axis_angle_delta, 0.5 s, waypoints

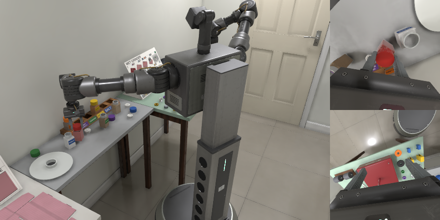R 371 -369 262, 0 0 -100, -31 95 0, 110. L 479 550 95, 0 0 -100, 34 94 0, 45. Base. Camera -904 927 996, 70 -51 -51, -59 -81 0

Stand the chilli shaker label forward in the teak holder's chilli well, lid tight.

right position: 0.0 0.0 0.0
left position: 0.0 0.0 -0.1; rotation: 0.01 0.03 1.00 1.5; gripper: 5.5
base: 0.0 0.0 0.0
